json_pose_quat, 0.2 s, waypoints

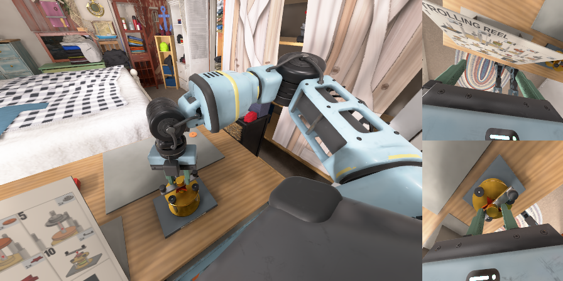R 439 -134 142, 1 0 -100, -60 -80 -1, 37. L 436 283 338, 0 0 -100, 0 -100 0, 110. Base. Head -38 39. Camera 184 -53 496, 61 -48 -63, -62 -79 0
{"right": {"position": [0.439, -0.134, 0.142], "rotation": [0.003, -0.948, 0.318, -0.005], "gripper": 0.037}, "left": {"position": [0.436, 0.283, 0.338], "rotation": [0.001, 1.000, 0.001, 0.000], "gripper": 0.110}, "base": [0.000, 0.000, 0.000], "head": [-0.663, 0.681]}

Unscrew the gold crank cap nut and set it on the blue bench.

{"right": {"position": [0.439, -0.134, 0.138]}}
